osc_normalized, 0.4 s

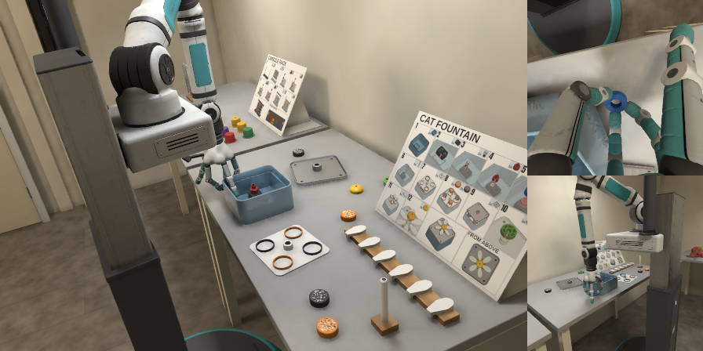R 265 224 40, 0 -5 -100, 95 31 -2, 25, tips 0 -20 146, 99 -33 140, 13 17 146, -12 17 146, -96 -31 143. Base. Camera -122 -983 686, 36 82 -45, 87 -46 -14

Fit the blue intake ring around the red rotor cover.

[0.010, 0.011, 0.041, 0.020, -0.013, -0.002, 0.87, 0.000, 0.000, 0.000, 0.000, 0.000, 0.000, 0.000, 0.000, 0.000, 0.000, 0.000, 0.000, 0.000, 0.000, 0.000, 0.000, 0.000, 0.000]
